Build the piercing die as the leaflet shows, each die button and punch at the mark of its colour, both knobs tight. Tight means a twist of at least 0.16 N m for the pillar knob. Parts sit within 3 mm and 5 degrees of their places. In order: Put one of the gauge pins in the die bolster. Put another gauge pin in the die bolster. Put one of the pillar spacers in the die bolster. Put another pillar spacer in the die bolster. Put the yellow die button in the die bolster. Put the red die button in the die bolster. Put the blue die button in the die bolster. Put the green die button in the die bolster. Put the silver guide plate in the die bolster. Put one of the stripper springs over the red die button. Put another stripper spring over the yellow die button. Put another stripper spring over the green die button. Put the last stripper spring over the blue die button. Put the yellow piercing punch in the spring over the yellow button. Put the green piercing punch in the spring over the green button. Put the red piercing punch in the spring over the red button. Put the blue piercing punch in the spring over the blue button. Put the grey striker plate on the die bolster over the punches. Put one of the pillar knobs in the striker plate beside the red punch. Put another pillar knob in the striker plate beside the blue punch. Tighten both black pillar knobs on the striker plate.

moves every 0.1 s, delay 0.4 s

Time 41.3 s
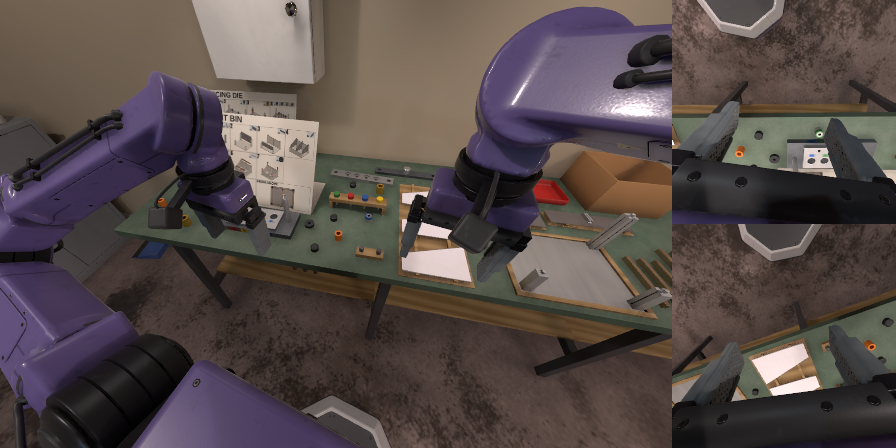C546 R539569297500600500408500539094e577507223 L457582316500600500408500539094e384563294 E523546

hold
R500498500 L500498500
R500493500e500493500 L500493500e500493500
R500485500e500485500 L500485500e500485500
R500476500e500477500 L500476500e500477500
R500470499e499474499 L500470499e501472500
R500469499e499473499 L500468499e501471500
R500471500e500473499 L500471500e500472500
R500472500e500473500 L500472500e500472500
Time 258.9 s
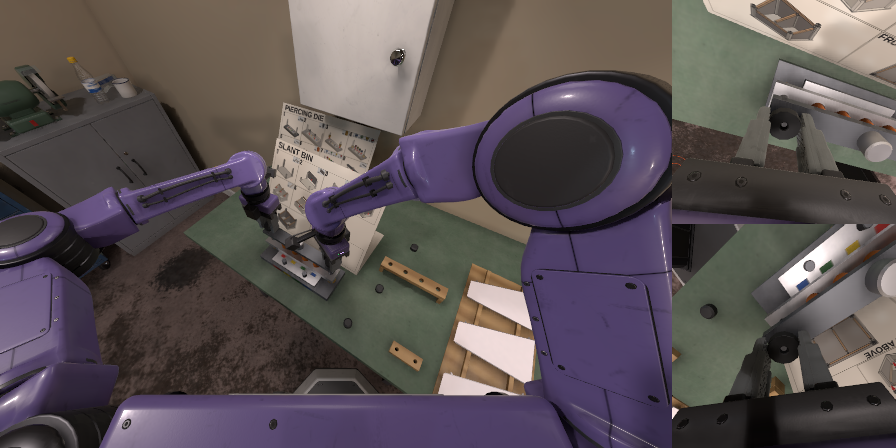C552 R497638324500600500457500590032e540524284 L450639355500600500587500451031e394572293 E500552

R499501500500509500500
L502500500
hold
hold
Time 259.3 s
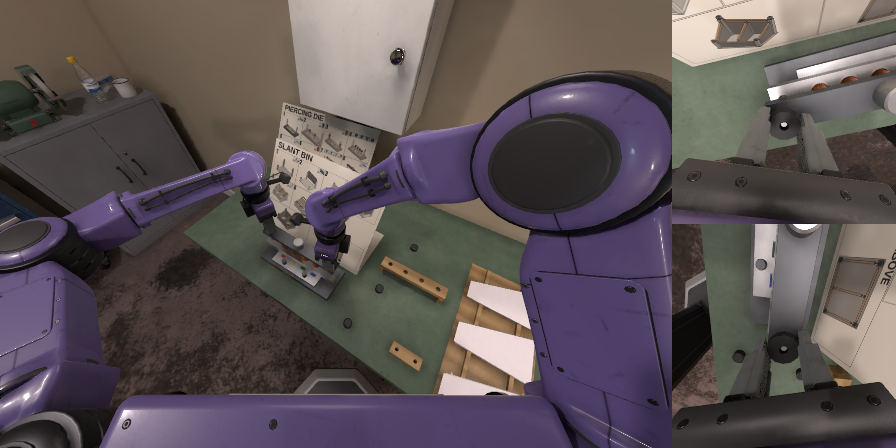C552 R497638324500600500531500595032e539524283 L450639355500600500549500413031e393575293 E500552

R499501500500500500514 L502500500500500500514
R499501500500500500511 L502500500500500500512
hold
L499500500500499500500
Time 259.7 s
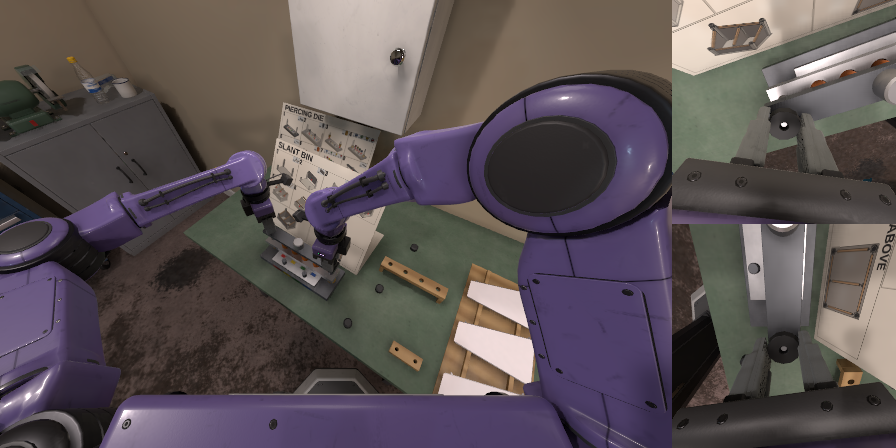C552 R497638324500600500538500592032e539524283 L450639355500600500545500411031e394575293 E500552

R500501499500496500500 L499501500500495500500
R500502499500488500500 L499503501500487500500
R500502499500474500500e513504510 L499503502500473500500e501499500
R500501500500459501500 L500502502500456500500
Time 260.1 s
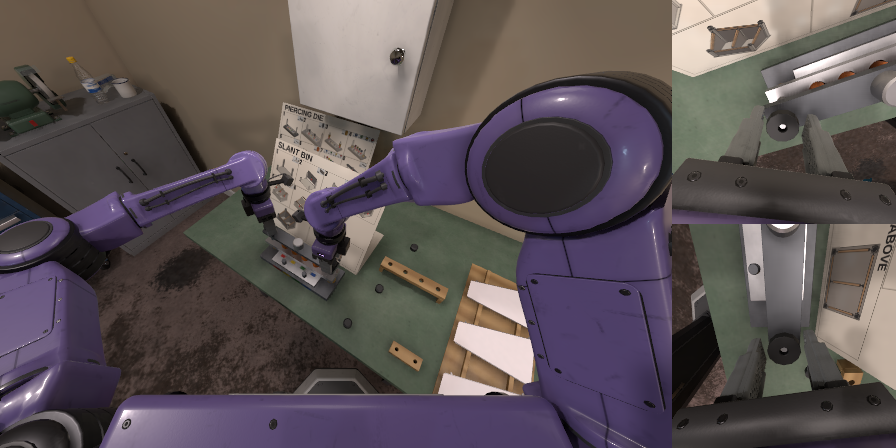C552 R497639324500600500538500592043e538524283 L450639355500600499544499410043e394575293 E500552

R500500500500447501500 L500501501500442500500
R501500500500441500500 L500500500500435500500e501491501
R500500500500439500500e525511518 L500500499500433500500
R500500500500439500500 L500500499500433500500
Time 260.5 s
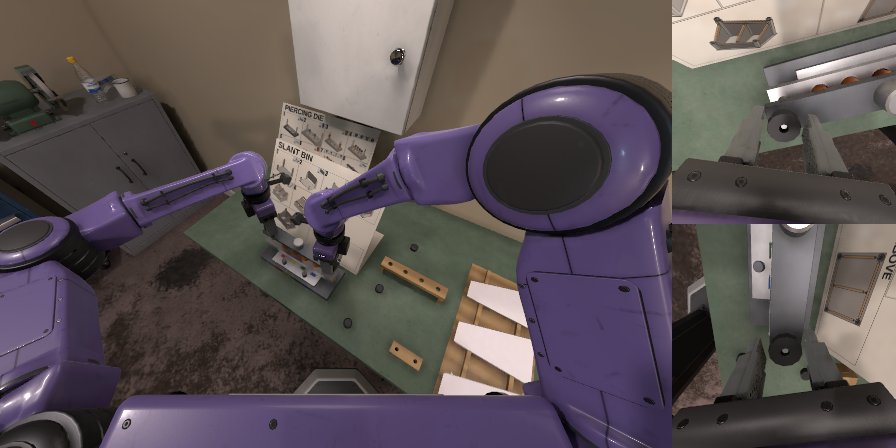C552 R497639324500600500527500596043e540525284 L450639355500600499556499417043e394575293 E500552

R500500501500439500500e527517517 L500500500500432500500
R500500501500439500500 L500499500500432500500
R500500500500440500500e525519516 L500499500500432500500
R500500500500440500500 L500499500500433501500
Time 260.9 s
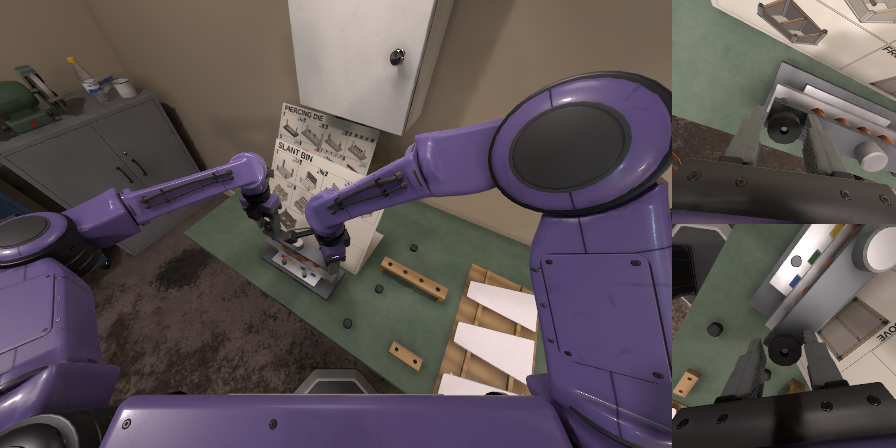C552 R497640324500600500462500592043e548528290 L449640355501600500597499475043e394572293 E500552

R500500500500439500500 L500500499499433500500e505487502
R500500500500439500500 L500500500499433500500
R500500500500439500500e520522512 L500500500500432500500e504488501
R500500500500439500500 L500500500500432500500
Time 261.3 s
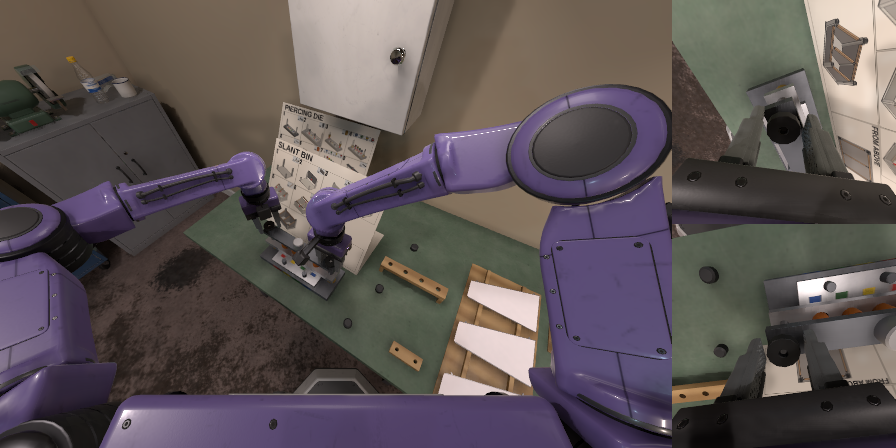C552 R497639324500600500410500544043e556533295 L449639355501600500585499552043e395567293 E500552

R500500500500439500500e518523511 L500500500500432500500
R500500500500439500500 L500500500500433500500e506486501
R500500500500440500500 L500500500499433500500
R500501499500439500500e514523507 L501500499499433500500
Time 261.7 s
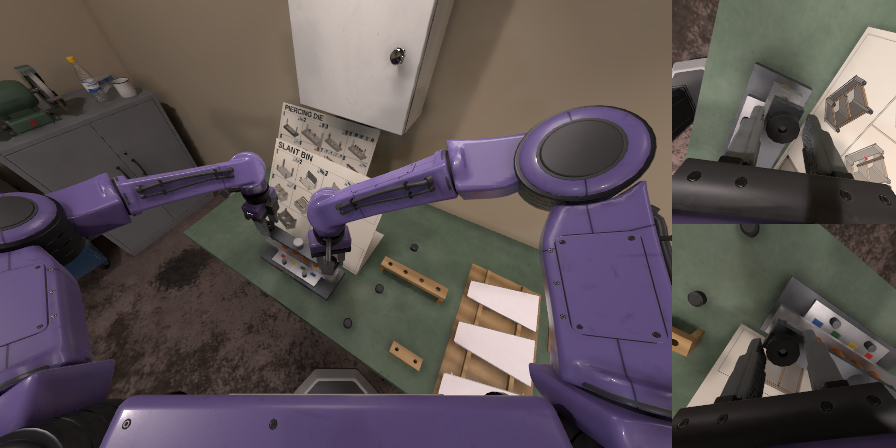C552 R497639324500600500404500473043e563540300 L449640354500600500522500598043e396563294 E500552

R500500500500439500500 L500499500500432500500
R501500499500439500500e512523506 L500499500500432500500e509484500
R501500500500439500500 L500499500500433500500
R501500500500439500500e510522504 L500500500500433500500e511485501
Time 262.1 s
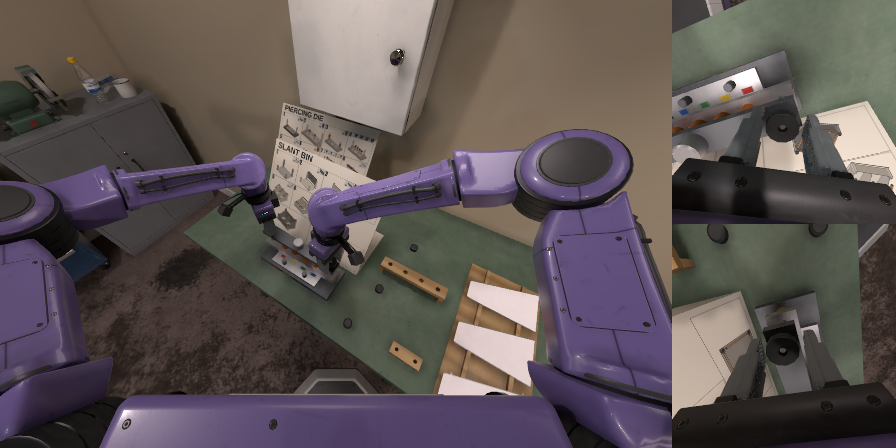C552 R496639324500600500446500416043e569548303 L450640354500600500445500584043e398558294 E500552

R500500500500439500500 L500500500500433500500
R500500500500439500500e508522503 L500500500500432500500e513483500
R500500500500439500500 L500500500500432500500
R500500500500439500500e507522502 L500499499500433500500e516483500
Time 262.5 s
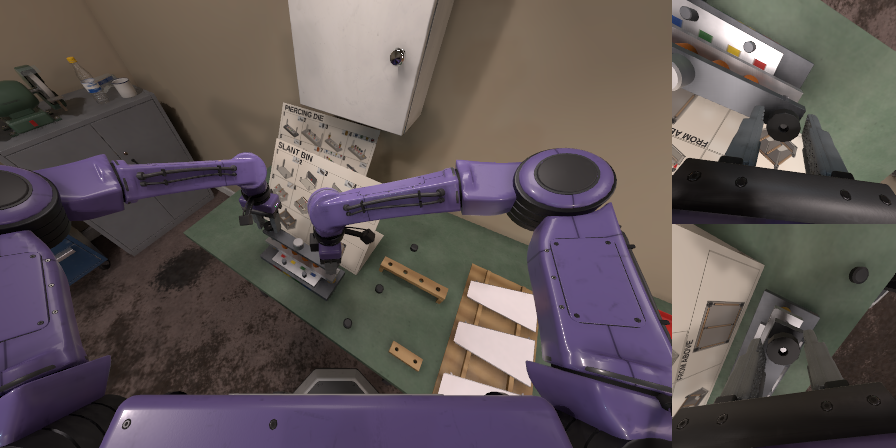C552 R496639324500600500516500401043e573555305 L450640354500600500402500519043e402552294 E500552

R500500500500439500500 L500499500500433500500
R500501500500439500500 L500499500500433500500e519483500
R500500500501450501500 L500500500500444500500
R500500500500469501500 L500500500500466500500
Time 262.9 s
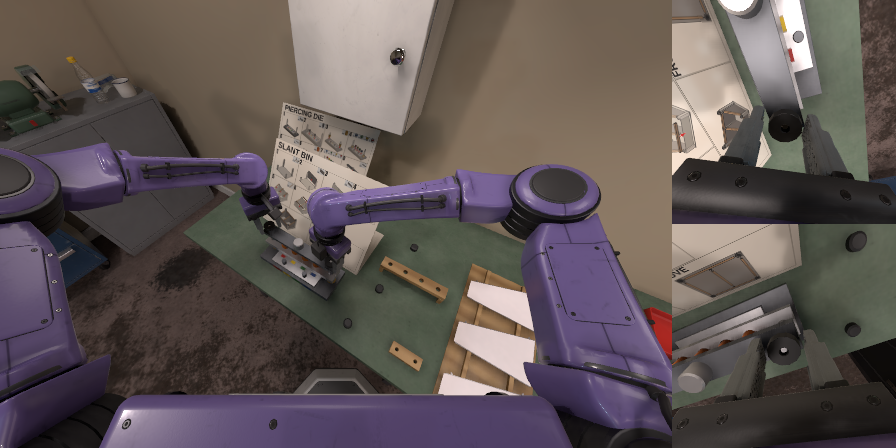C552 R497639324500600500577500437043e576562306 L450640355500600500418500442043e406546294 E500552

hold
hold
hold
L500500500500500500500
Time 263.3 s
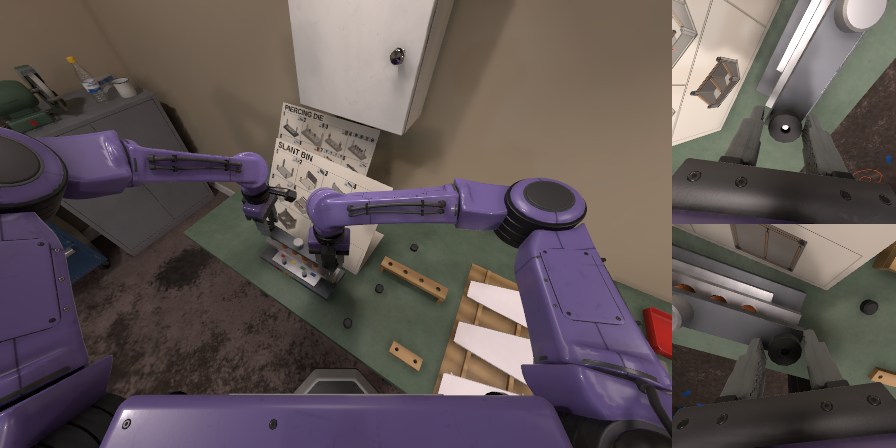C552 R497639324500600500600500501043e577569307 L450640355500600500482500402043e413540294 E500552

hold
R500500499501500500460 L500500500500500500460
R500500499501500500460 L500500500500500500460
R499500499500500500467 L500500500500500500462
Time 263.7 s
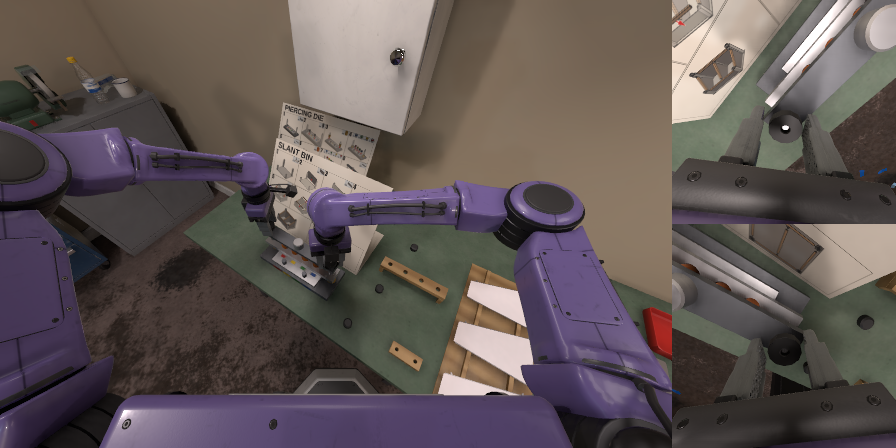C552 R497639324500600500599500513043e578570307 L450640355500600500494500400043e414539294 E500552

hold
R499500499500504500500 L499500501501504500500
R499500499500521500500e498495500 L499500501501523500500
R499500499500541500500 L499500501500545500500
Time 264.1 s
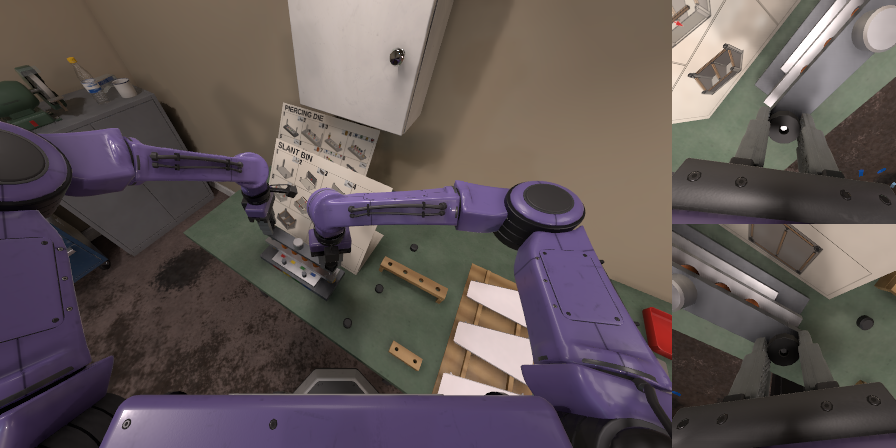C552 R497639324500600500599500513033e577569307 L450640355500600499494499400032e414539294 E500552

R499500499500555500500e496485499 L499500501500561500500e479518500
R499500499499561500500 L499499501500568499500
R499500499499563500500e495481498 L499499501500570499500
R499500499499564500500 L500499502500570499500
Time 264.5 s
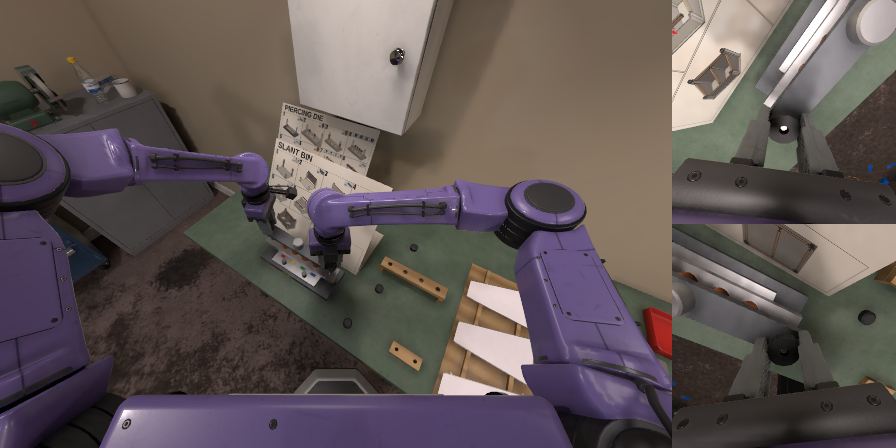C552 R497639324500600500600500500033e577569307 L450640355500600499481499402032e413539294 E500552

R499500499500563500500e493480497 L500500502501570499500e484520500
R499500499500563500500 L500500502501570499500
R499500499500563500500e492480496 L500499502501570499500e486520500
R499500499499563500500 L500499502501570499500
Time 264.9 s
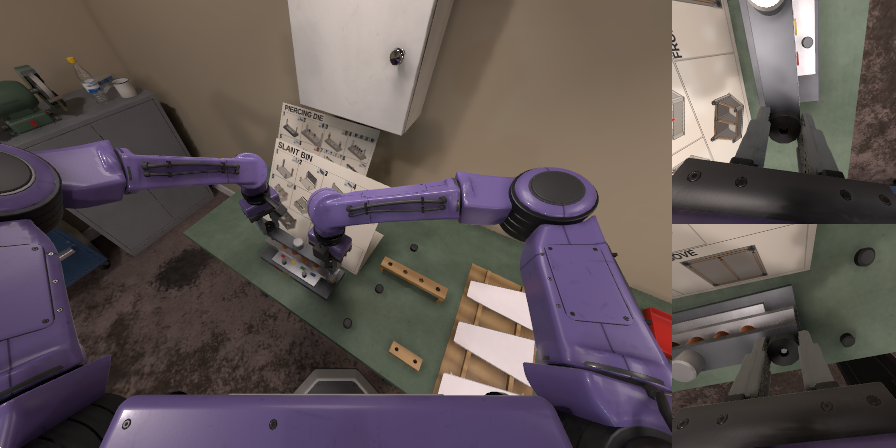C552 R497639324500600500576500435033e576563306 L450640354500600499417499444032e407545294 E500552

R499500499499563500500e490479495 L500499502500570499500e488520499
R499499499500563501500 L500499502500570499500
R499499499500563500500e488478493 L500499502500570499500
R499499499500563500500 L500499502501570499500
